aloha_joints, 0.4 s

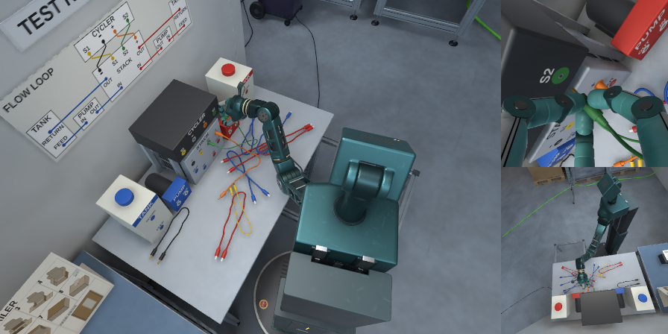R joints -37 42 98 41 -67 155, 492 470 1091, 17 64 -75, -20 -73 -66, 6, tips 0 -8 148, 11 6 151, -11 6 151. Torso joints 637. Base. Camera -247 103 2055, 47 18 -86, 25 -97 -6
[-0.646, 0.734, 1.706, 0.721, -1.173, 2.698, 0.04, 0.000, -0.008, 0.148, 0.011, 0.006, 0.151, -0.011, 0.006, 0.151, 0.637, 0.000, 0.000, 0.000]

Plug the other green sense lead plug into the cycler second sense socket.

[-0.662, 0.774, 1.625, 0.721, -1.153, 2.686, 0.06, 0.000, -0.004, 0.146, -0.017, -0.004, 0.132, 0.017, -0.004, 0.132, 0.637, 0.000, 0.000, 0.000]
